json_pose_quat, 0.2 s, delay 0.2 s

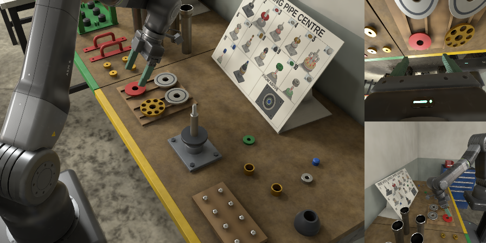R 445 321 85, -50 0 -87, 0 -100 0, 87. Base. Camera 114 -599 809, 34 64 -69, 87 -48 -2
{"arm": {"position": [0.445, 0.321, 0.085], "rotation": [0.001, -0.966, -0.001, 0.259], "gripper": 0.087}, "base": [0.000, 0.000, 0.000]}

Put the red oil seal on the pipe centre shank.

{"arm": {"position": [0.443, 0.324, 0.076], "gripper": 0.084}}
